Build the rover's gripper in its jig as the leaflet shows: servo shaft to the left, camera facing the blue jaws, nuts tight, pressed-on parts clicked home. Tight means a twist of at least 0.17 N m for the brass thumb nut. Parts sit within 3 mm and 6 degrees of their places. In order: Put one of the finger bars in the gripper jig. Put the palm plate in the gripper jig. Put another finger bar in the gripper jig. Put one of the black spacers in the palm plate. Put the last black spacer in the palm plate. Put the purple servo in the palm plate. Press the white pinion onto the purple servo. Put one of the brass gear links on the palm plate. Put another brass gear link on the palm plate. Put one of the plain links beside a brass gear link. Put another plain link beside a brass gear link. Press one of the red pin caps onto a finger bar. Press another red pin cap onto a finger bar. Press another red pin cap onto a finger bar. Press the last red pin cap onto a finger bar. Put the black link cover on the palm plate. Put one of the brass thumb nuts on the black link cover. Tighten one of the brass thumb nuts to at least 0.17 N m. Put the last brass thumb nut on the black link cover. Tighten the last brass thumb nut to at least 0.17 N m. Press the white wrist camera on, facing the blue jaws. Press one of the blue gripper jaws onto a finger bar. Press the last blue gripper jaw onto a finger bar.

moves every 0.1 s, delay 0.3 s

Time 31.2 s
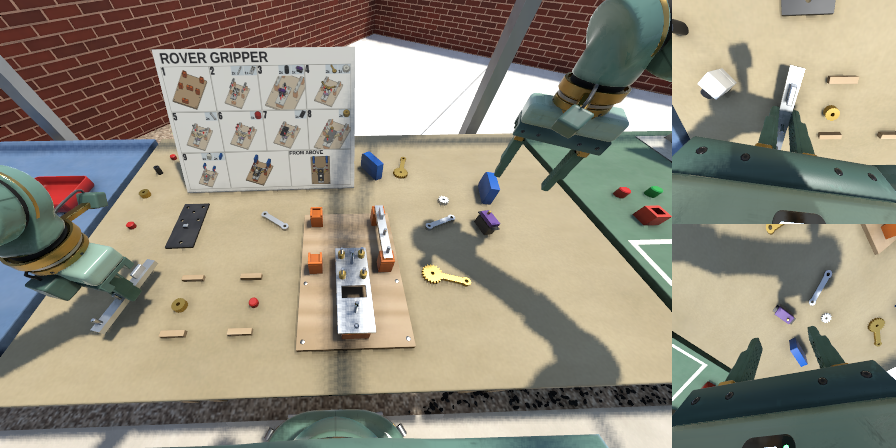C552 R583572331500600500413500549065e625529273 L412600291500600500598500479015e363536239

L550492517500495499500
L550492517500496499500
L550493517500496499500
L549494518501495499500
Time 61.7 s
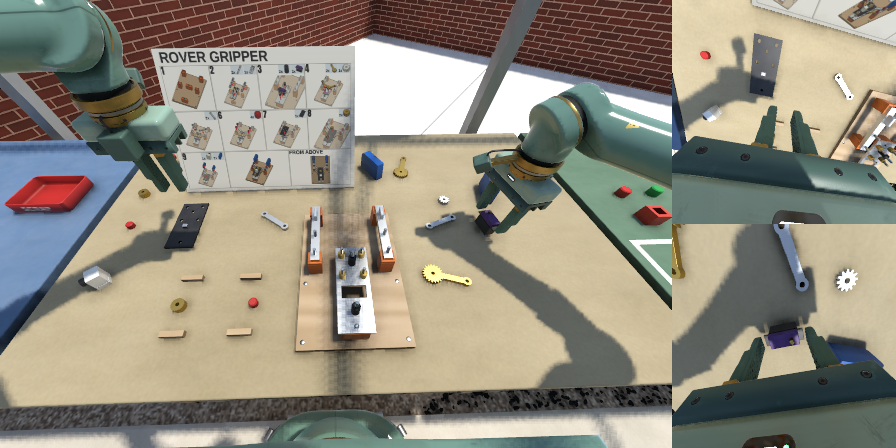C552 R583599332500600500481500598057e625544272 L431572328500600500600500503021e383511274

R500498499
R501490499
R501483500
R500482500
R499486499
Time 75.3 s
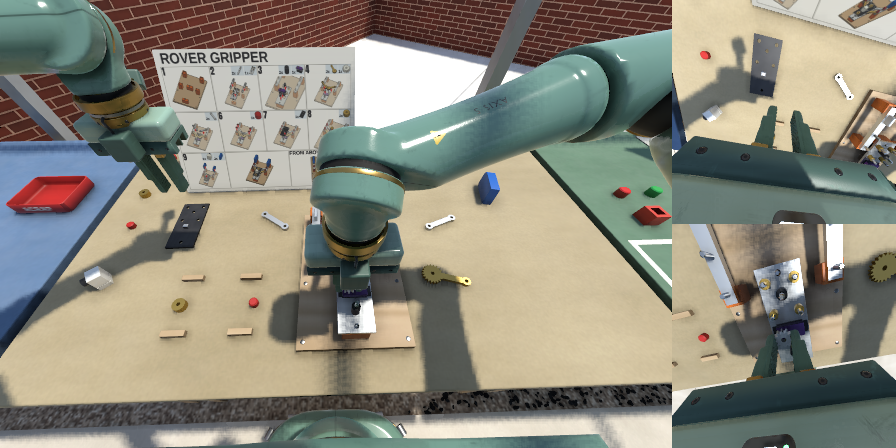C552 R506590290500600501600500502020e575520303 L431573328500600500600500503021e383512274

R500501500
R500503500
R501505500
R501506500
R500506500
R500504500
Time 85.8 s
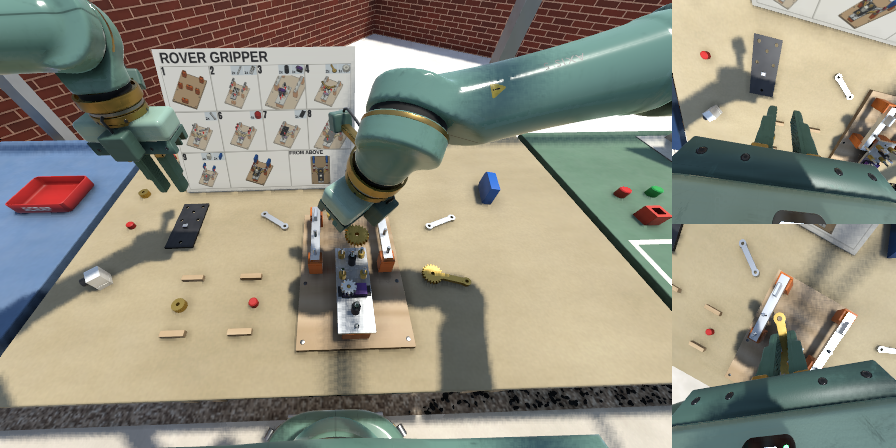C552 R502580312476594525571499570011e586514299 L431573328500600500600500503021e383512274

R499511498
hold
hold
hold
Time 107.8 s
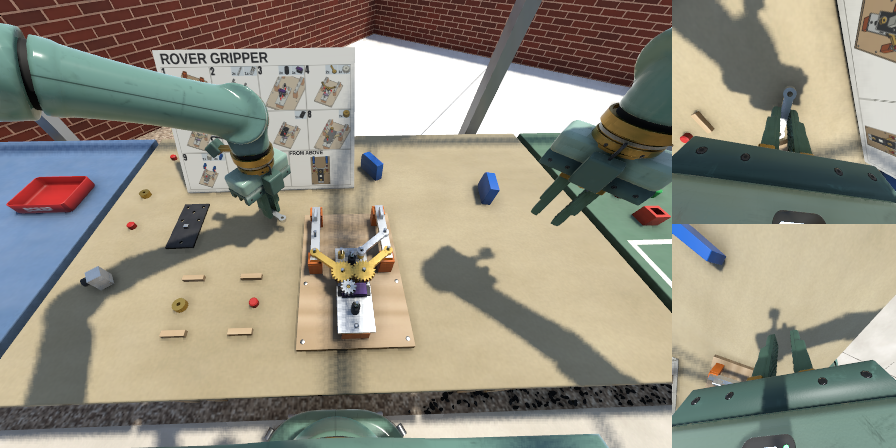C552 R584573311500600500566500425019e632525257 L466600337501600500558499581011e413515297

L525463479499501501500
L534476472499502501500
L540489468
L540497468500502500500
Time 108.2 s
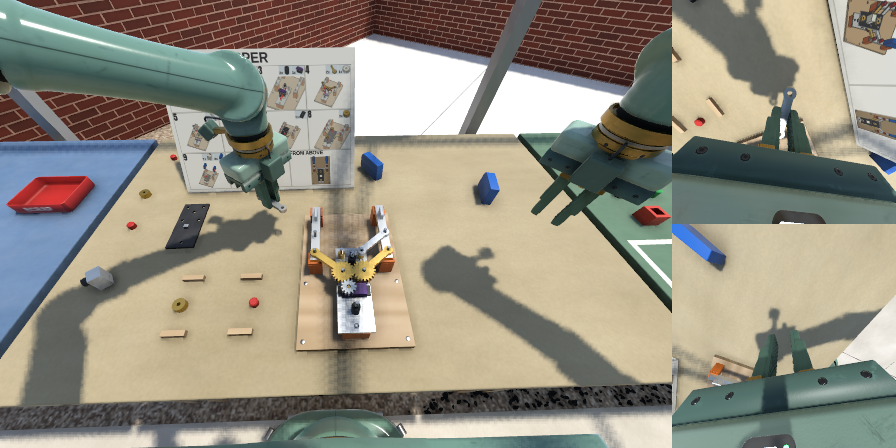C552 R584573311500600500566500425019e632525257 L469588334501600501558499581011e414508294

L538500470
L533503473500501499500
L527506478500501499500
L516511488
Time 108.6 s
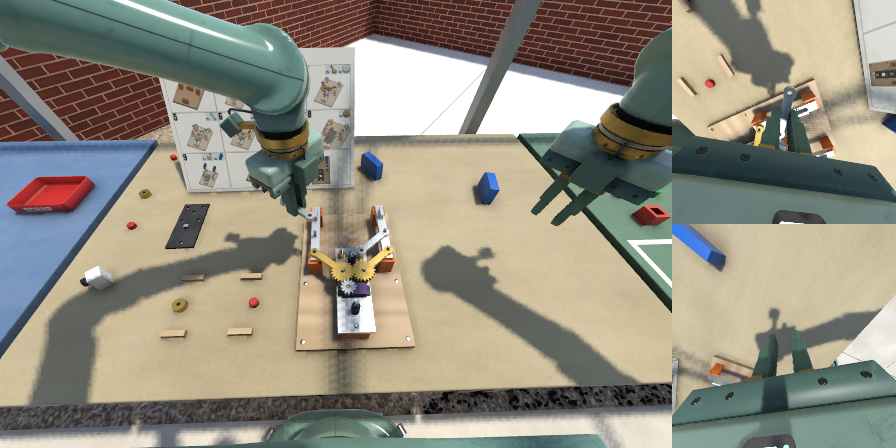C552 R584573311500600500566500425019e632525257 L485581321500600501560500580011e424500294

L506515495
L500510499
hold
hold
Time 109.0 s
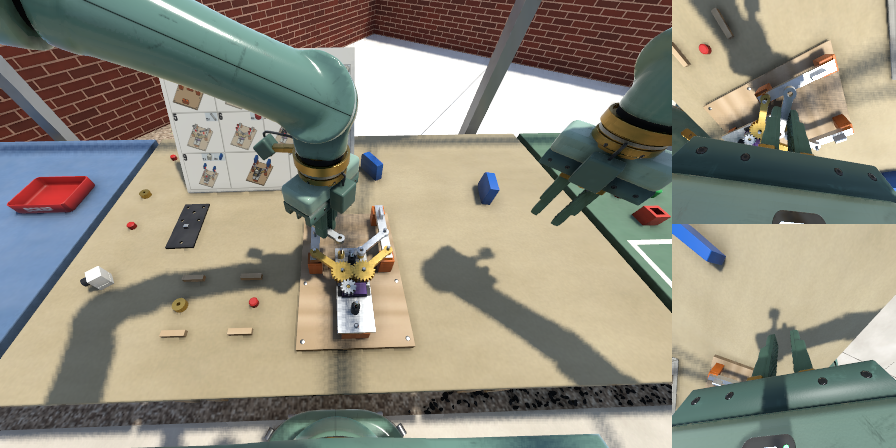C552 R584573311500600500566500425019e632525257 L497585312500600501561499579011e434500295

hold
L501501500500501500500
L501502500
L501505499
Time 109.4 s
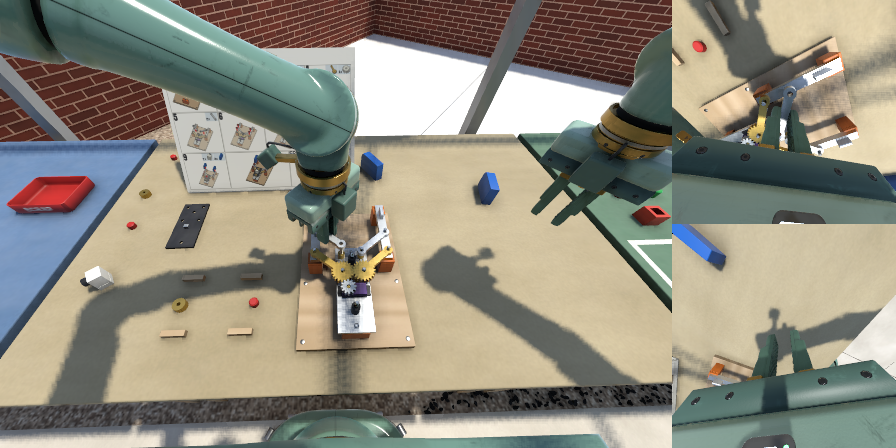C552 R584573311500600500566500425019e632525257 L497587312500600501561499579011e434500296

L500509499
L499512499
L500513499
L500508499
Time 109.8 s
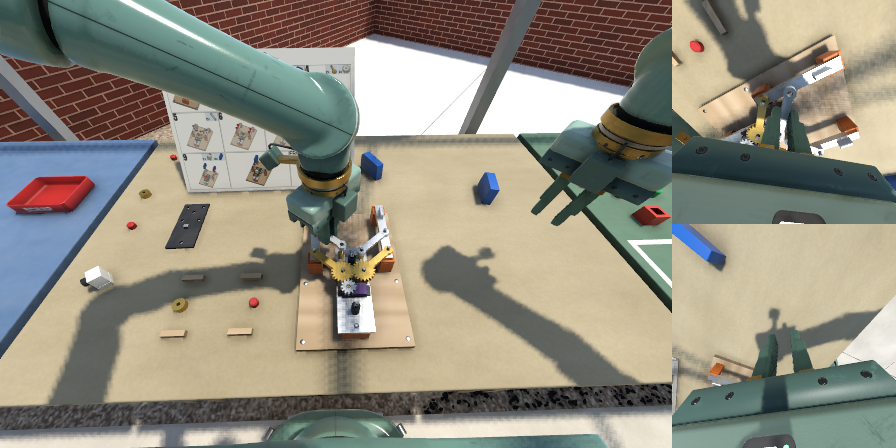C552 R584573311500600500566500425019e632525257 L497589312500600500562499579011e434501296

hold
hold
hold
L499502499499500500514
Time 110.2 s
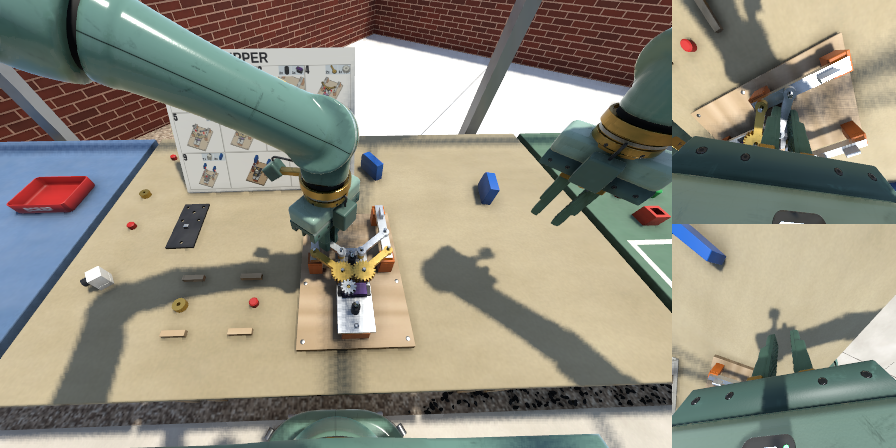C552 R584573311500600500566500425019e632525257 L497593312500600501562499579011e435503297

L499502499499500500508
hold
hold
hold
hold
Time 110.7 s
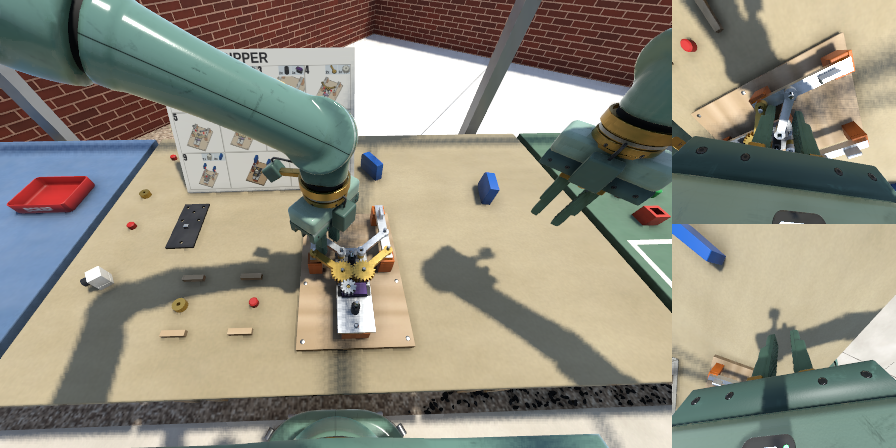C552 R584573311500600500566500425019e632525257 L497593312500600500562500579021e435504297

L500489500
L499479500501502500503
R500499499 L488478492501509500500
L476483484500517500503
L469490480499523500500
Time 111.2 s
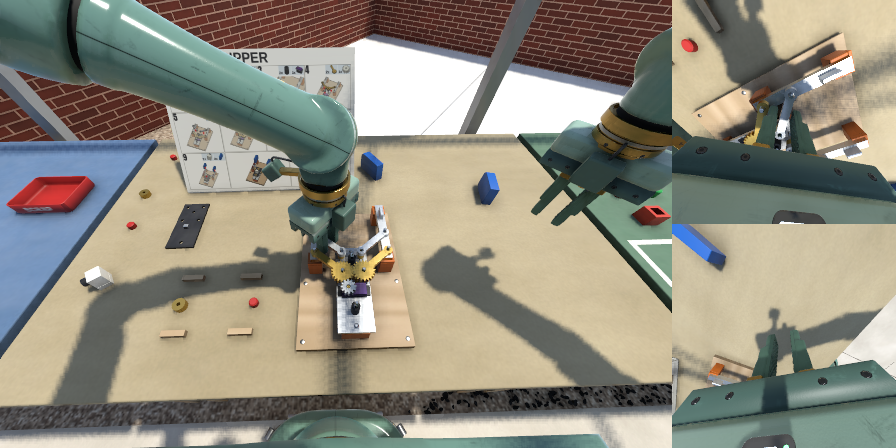C552 R584573311500600500566500425019e632525257 L497592312500600500562500578019e435503297

L467496478499525501503
L468499478500525501500
L468500478500525500504
L467505476499526500500
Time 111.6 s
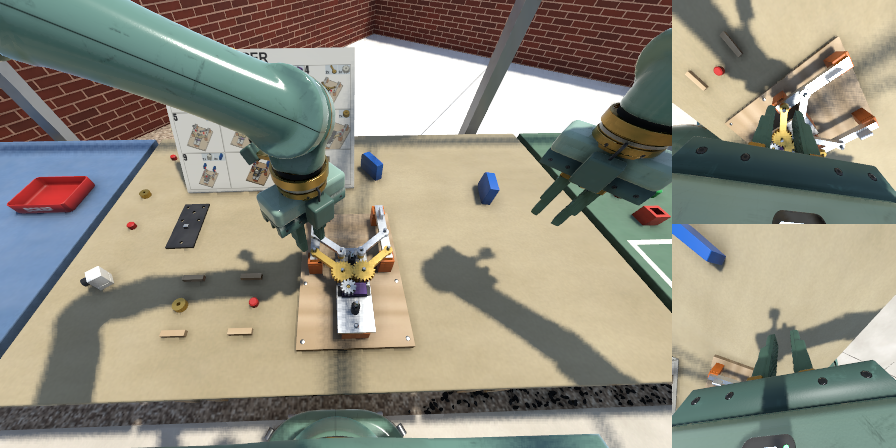C552 R584573311500600500566500425019e632525257 L487584305501600500581499559028e420500293

L467512476499525501500
L471524480500522501500
L477533484500518501500
L486532490499510501500
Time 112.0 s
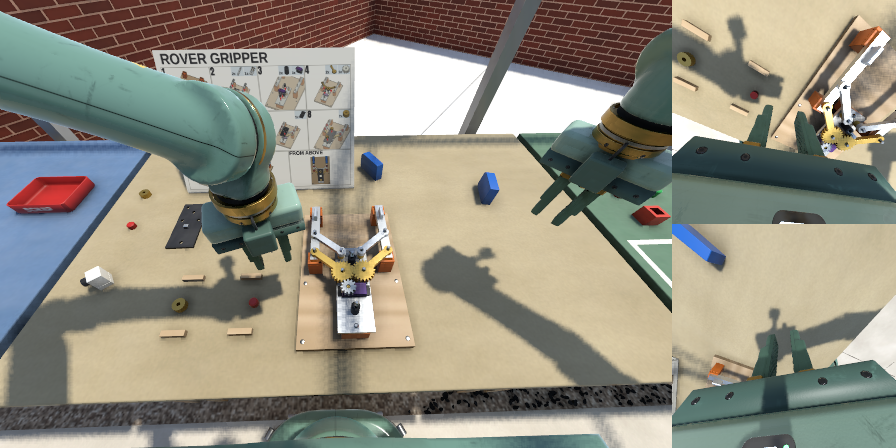C552 R584573311500600500566500425019e632525257 L473586296501600500597499524032e404504288

L494524496500504500505
L499513498500501500500
L500504499500500500497
hold
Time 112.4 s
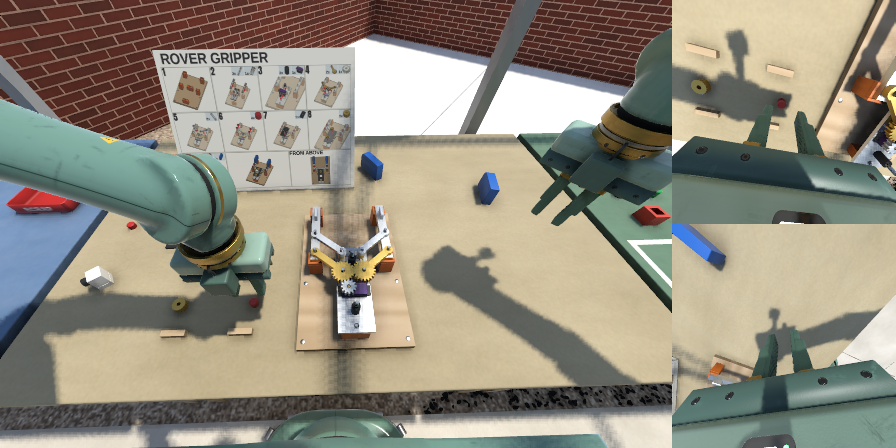C552 R584573311500600500566500425019e633525257 L464597291500600500600500503032e399513289

L500499499
hold
hold
hold
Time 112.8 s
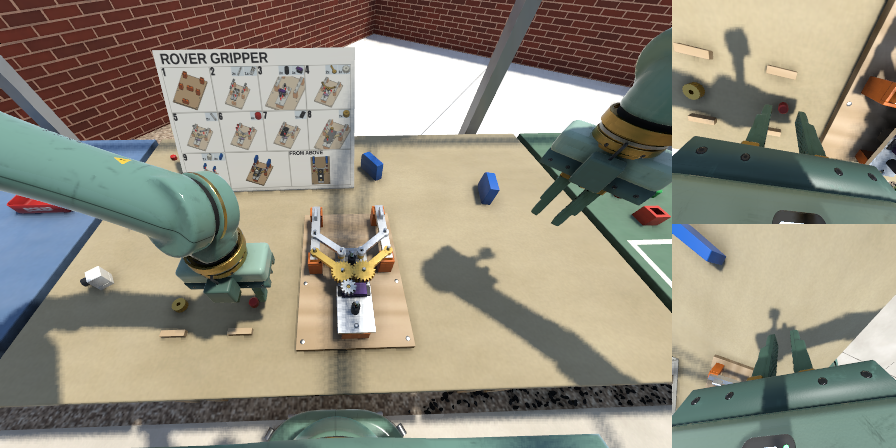C552 R584573311500600500566500425019e632525257 L464601290500600500600500502034e398515289

L499507500
L499514500
L500515499
L501512498
L500507499
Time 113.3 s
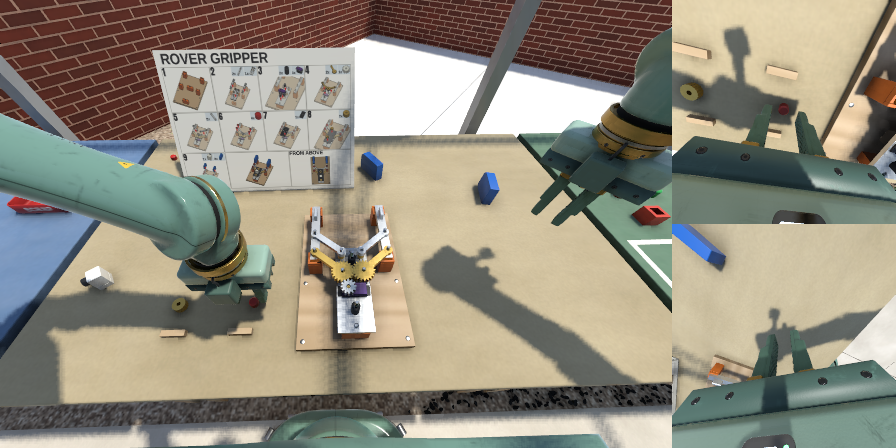C552 R584573311500600500566500425019e632525257 L464603290500600500600500502034e398516290

hold
hold
L500499500500499500472
hold
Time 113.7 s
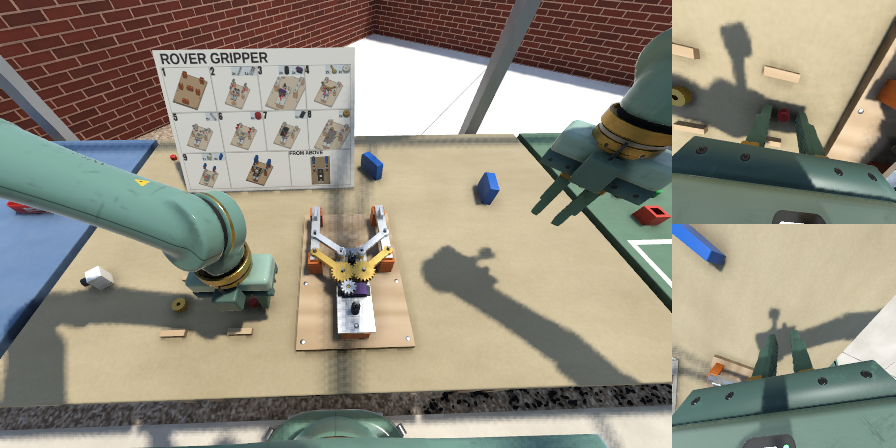C552 R584573311500600500566500425019e632525257 L464607290500600500600500502034e399520291

hold
hold
L500498499
L500491499
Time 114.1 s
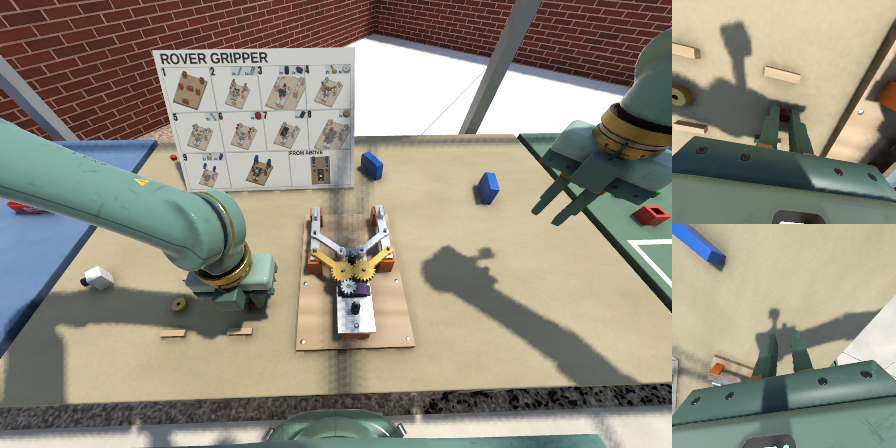C552 R584573311500600500566500425019e632525257 L464607290500600500600500503014e399520291

L500483500
L500482500
L501485499
L501492499
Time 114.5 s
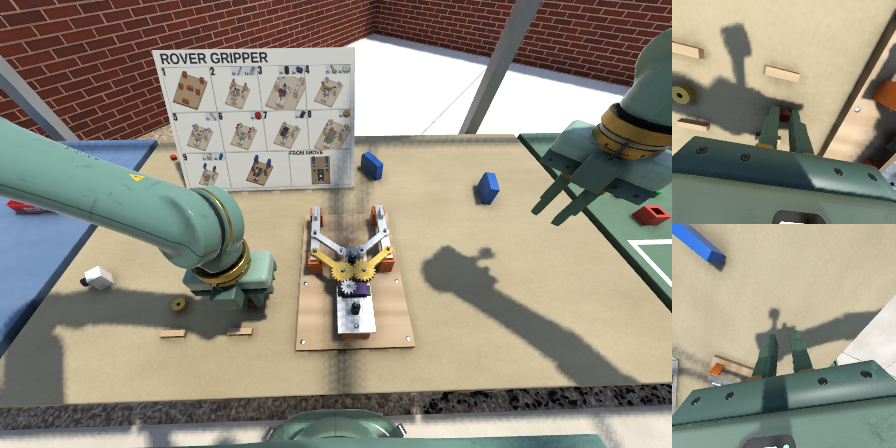C552 R584573311500600500566500425019e632525257 L464605290500600500600500503014e399519291

hold
hold
L509490506
L520481513
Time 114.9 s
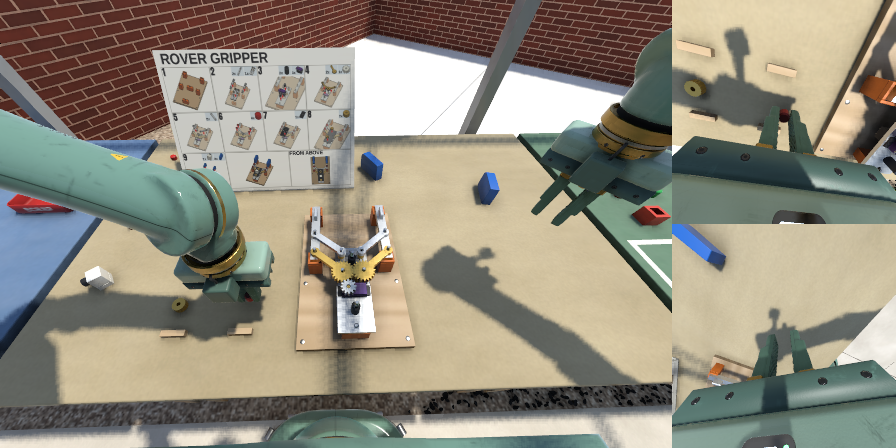C552 R584573311500600500566500425019e632525257 L464600290500600500600500503014e398514289

L529478519
L534478522
L536477522
L535479521
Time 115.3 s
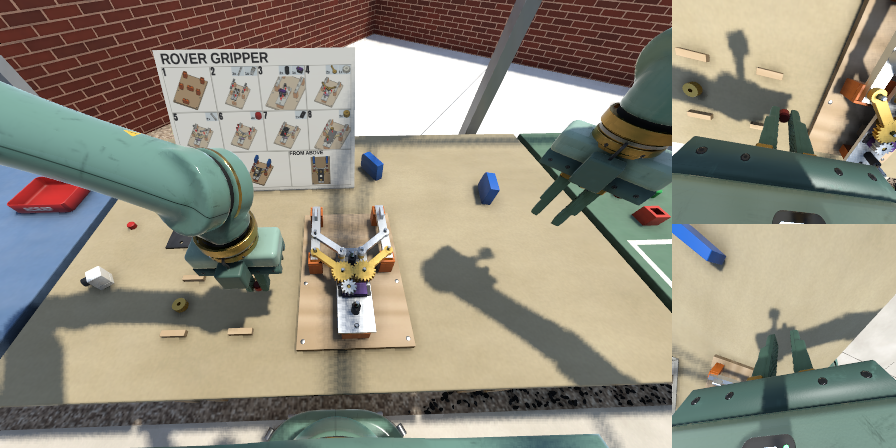C552 R584573311500600500566500425019e632525257 L470595294500600500600500503014e402511290

L532484519
L527491516
L516503509
L505512502501501500500
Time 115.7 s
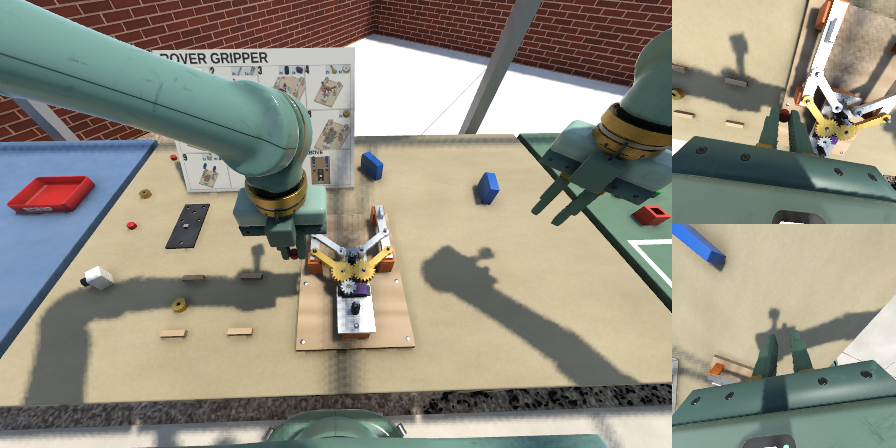C552 R584573311500600500566500425019e632525257 L487585304500600499600500503014e420505295

L499510499
L499503499
hold
hold
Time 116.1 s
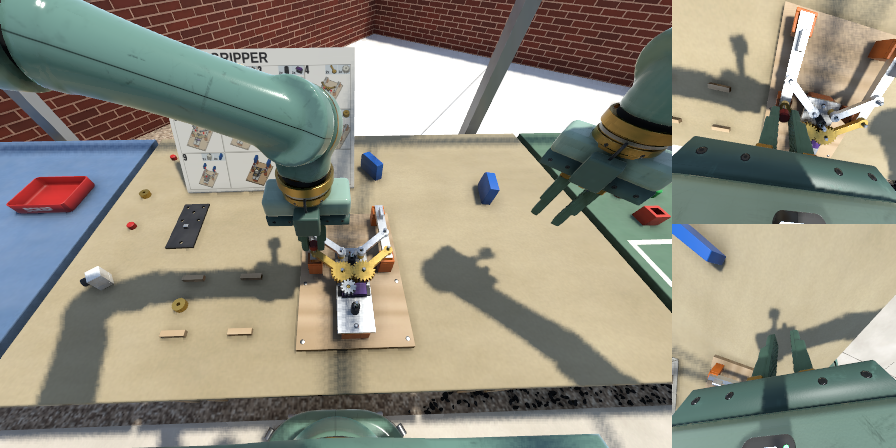C552 R584573311500600500566500425019e632525257 L491587306499600500600501502014e424507297

L500500501
L500501502
L500503501500499499500
L500504499
L500505499500500500500
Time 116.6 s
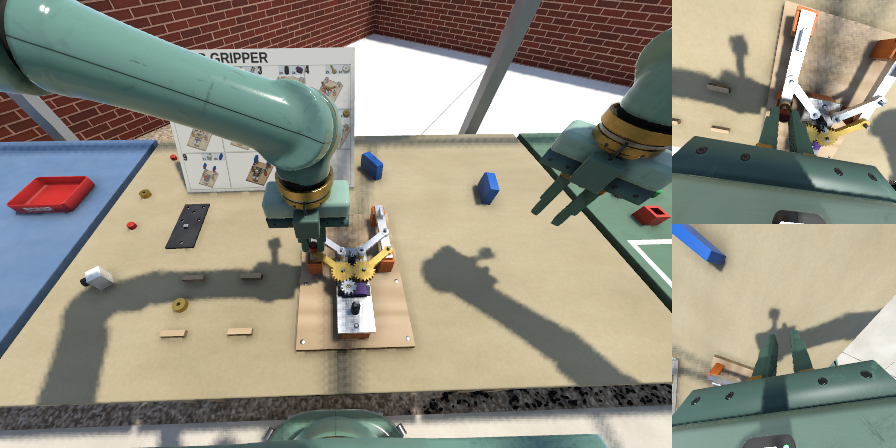C552 R584573311500600500566500425019e632525257 L491588307500600500600500502014e424507297

L501506499
hold
hold
hold
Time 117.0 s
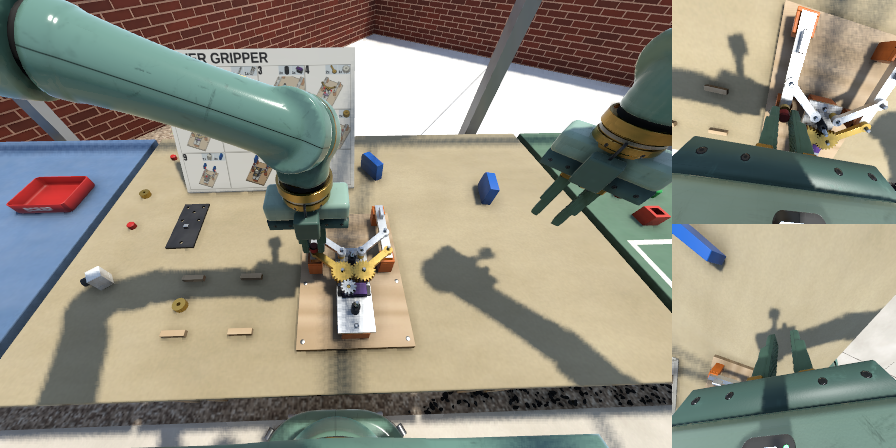C552 R584573311500600500566500425019e632525257 L491589307500600500600500503014e424508298

L500501500
L500503500
L499505500
L499506500
L500506500
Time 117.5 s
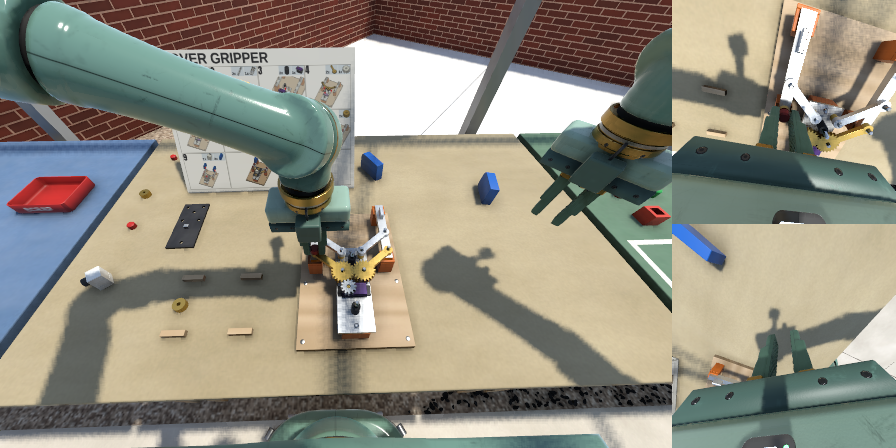C552 R584573311500600500566500425019e632525257 L491591307500600500600500502014e425509298

hold
hold
L500503499
L499501499
L499498499
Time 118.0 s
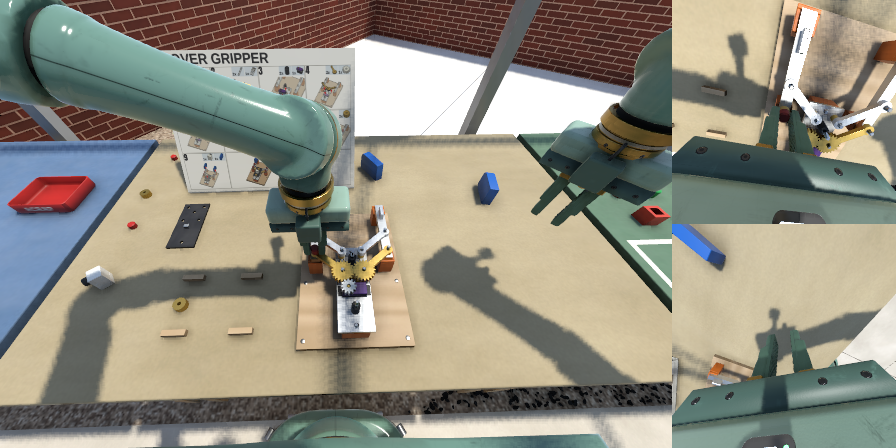C552 R584573311500600500566500425019e632525258 L491591307500600500600500502014e425509299

L499496499
L500496500
hold
hold
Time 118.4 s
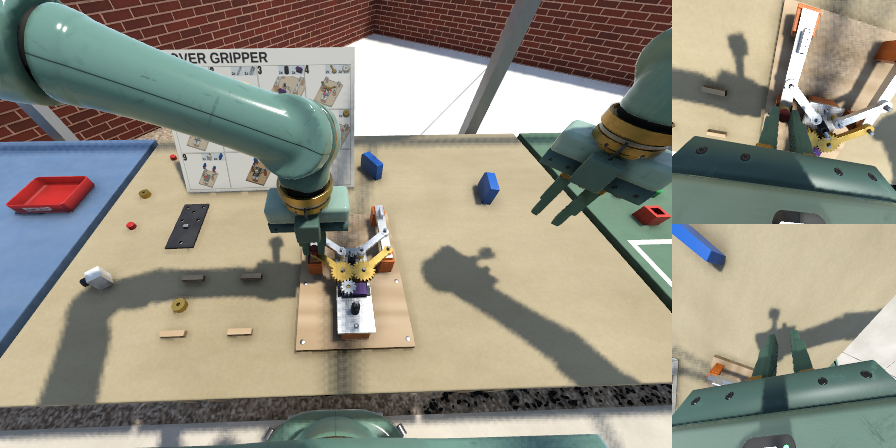C552 R584573311500600500566500425019e632525257 L491590307500600500600500502014e424509298

L500499499
hold
L500501499
L500502500500500500515
L500502500500500500509
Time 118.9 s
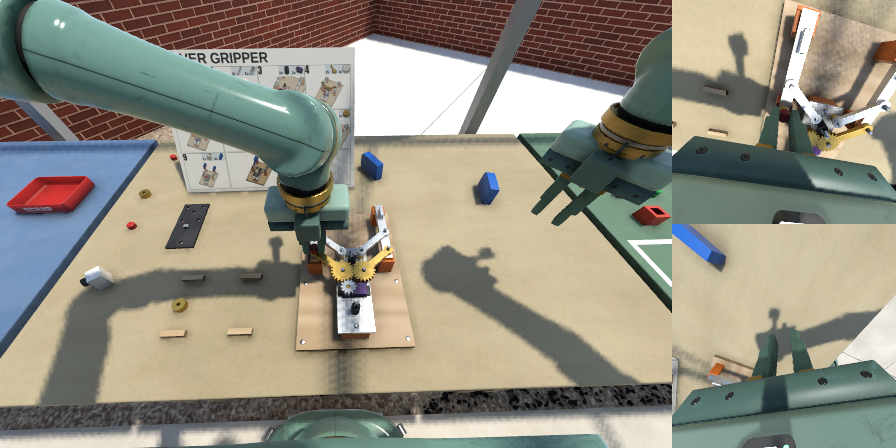C552 R584573311500600500566500425019e632525257 L491590307500600500600500502014e424509298

hold
hold
hold
hold
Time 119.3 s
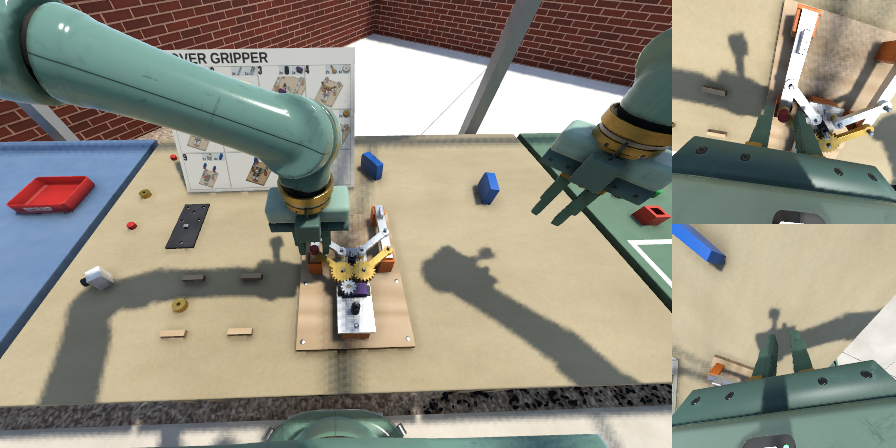C552 R584573311500600500566500425019e632525257 L491591307500600500600500502023e425509298

L501487499
L498476500
L481479504
L461488509500500500505
L450498512
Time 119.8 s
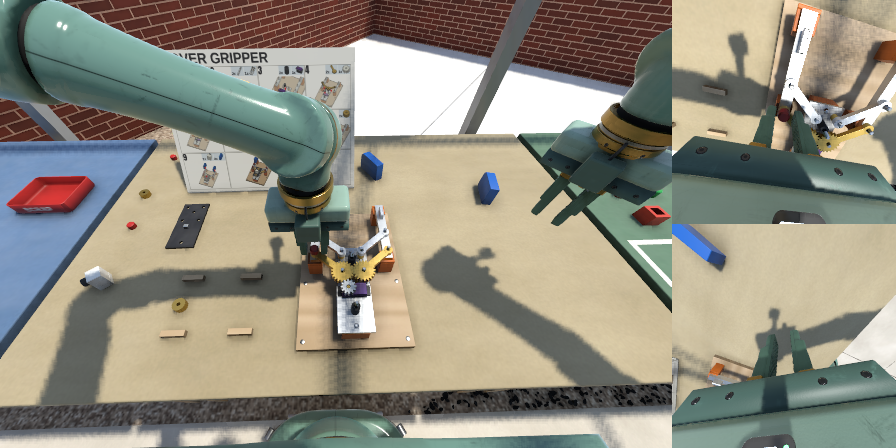C552 R584573311500600500566500425019e632525257 L491589307500600500600500502023e424508298

L446504513
L446508512
L447509513
L446510514
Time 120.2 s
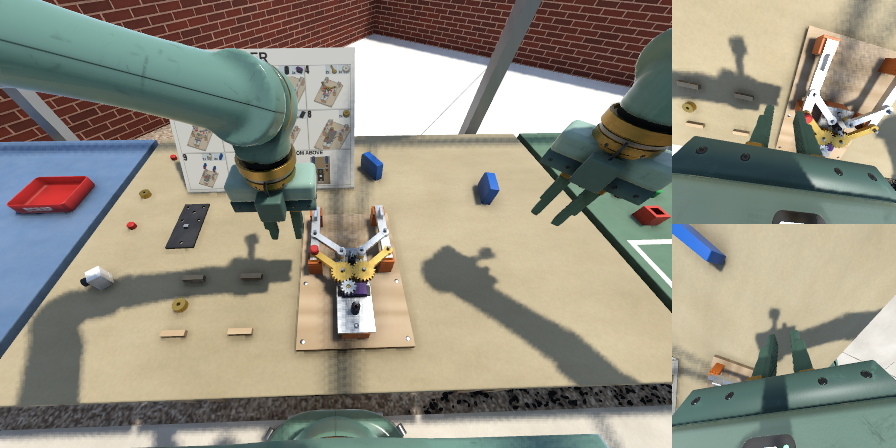C552 R584573311500600500566500425019e632525257 L477583311501600500600499503028e411506292

L445509514
L446508513
L448508512500500501505
L447508513
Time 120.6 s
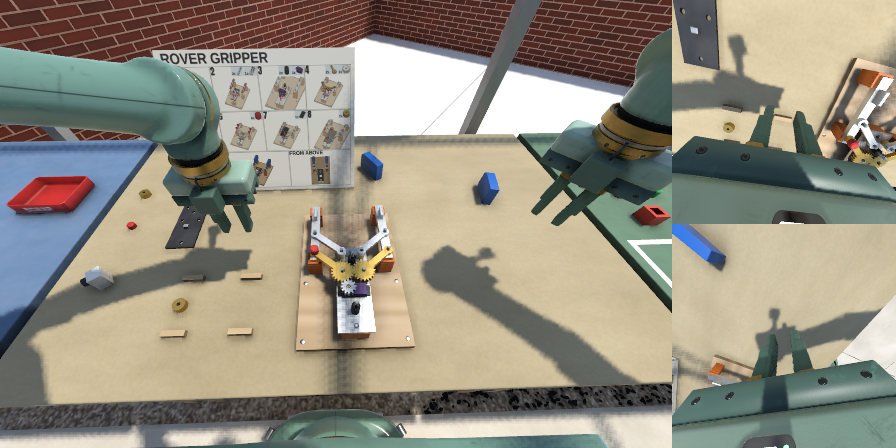C552 R584573311500600500566500425019e632525257 L451587318501600500600499502028e388515281

L446508514
L447508514
L447508514
L447508513
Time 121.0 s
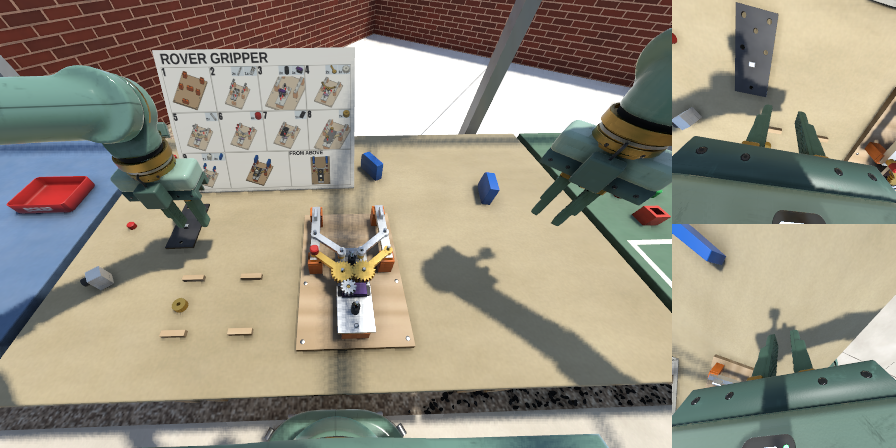C552 R584573311500600500566500425019e632525257 L431590323501600500600499502033e380520274

L447508513
L449509512
L453510512
L467512508
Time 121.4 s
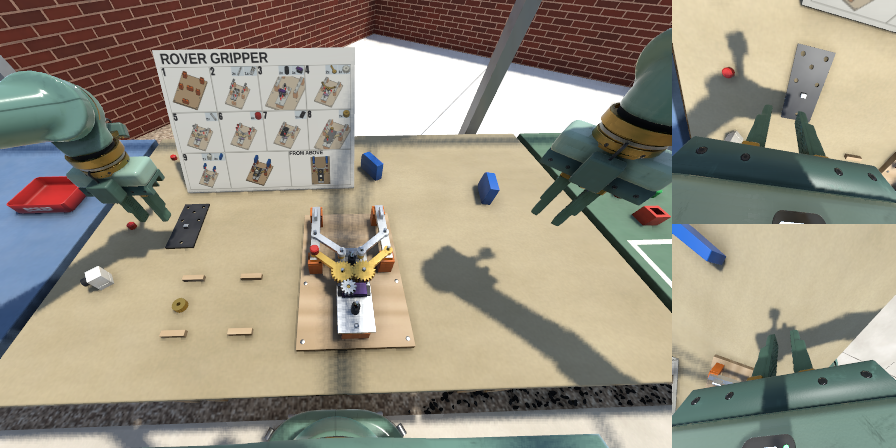C552 R584573311500600500566500425019e632525257 L407594329501600500600499502033e373526267

L481512505
L492508502
hold
hold
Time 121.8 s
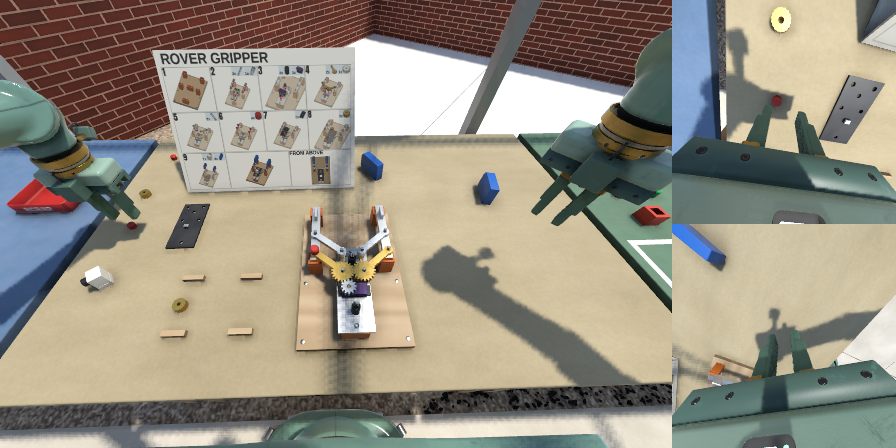C552 R584573311500600500566500425019e633525257 L388599334501600499600499502033e372530265

hold
hold
hold
L501499500
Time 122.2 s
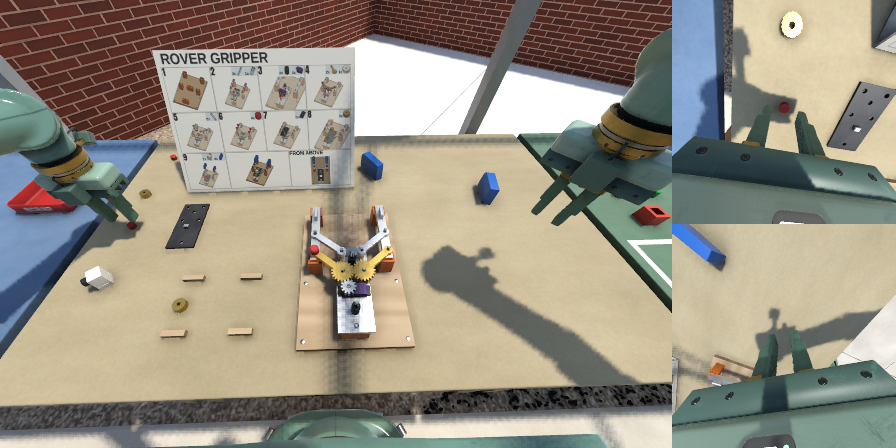C552 R584573311500600500566500425019e632525257 L386601334500600500600500502033e372531265

hold
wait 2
L500507500
L500514499
L500515499
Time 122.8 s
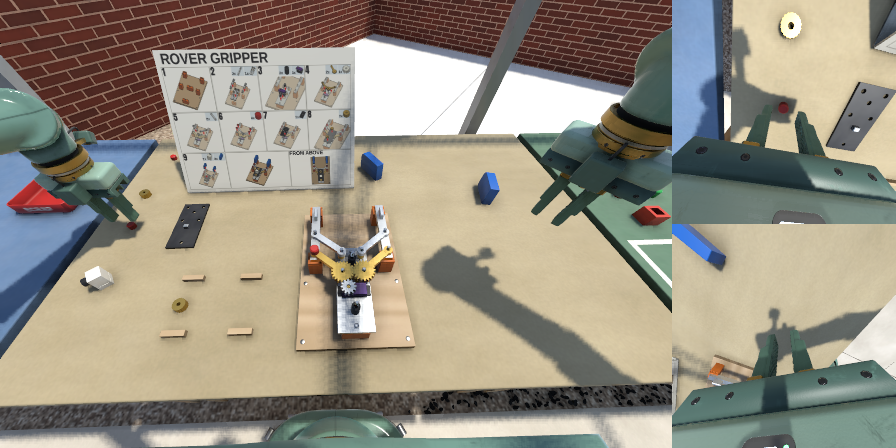C552 R584573311500600500566500425019e632525257 L386601335500600500600500502033e372531265

L499512499
L499507499
hold
hold
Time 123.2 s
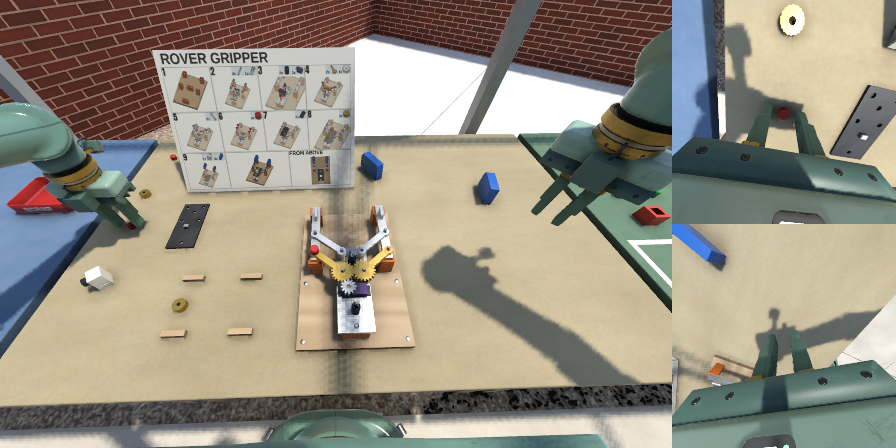C552 R584573311500600500566500425019e632525257 L386606334500600500600500502033e372533266

L500499500500500500473
hold
hold
hold
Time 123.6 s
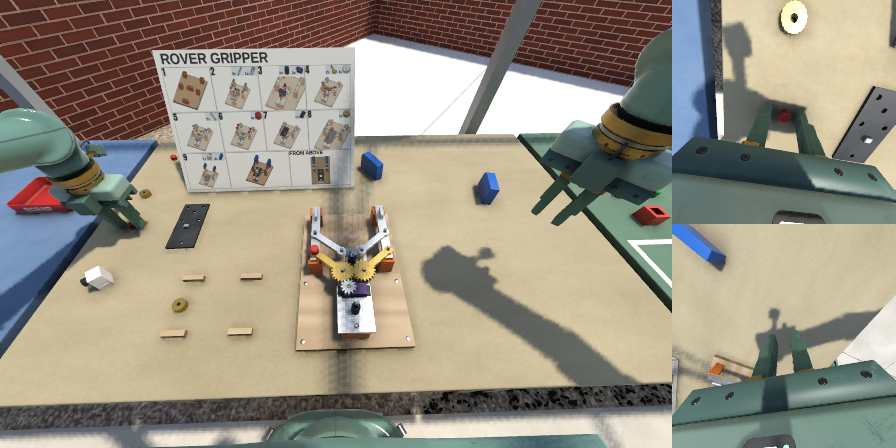C552 R584573311500600500566500425019e632525257 L386607334500600500600500502033e372533266

L500498499
L500490499
L501482499
L501482499
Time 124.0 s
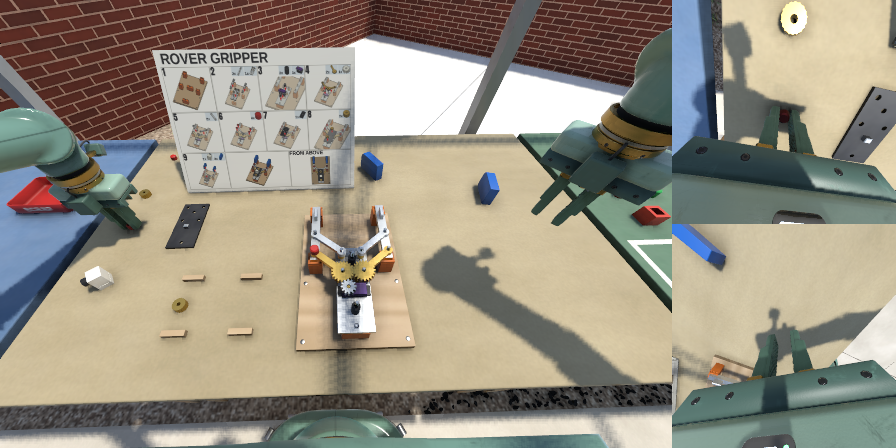C552 R584573311500600500566500425019e632525257 L386607334500600500600500502014e372533266

L500485499
L500492500
L500497500
hold
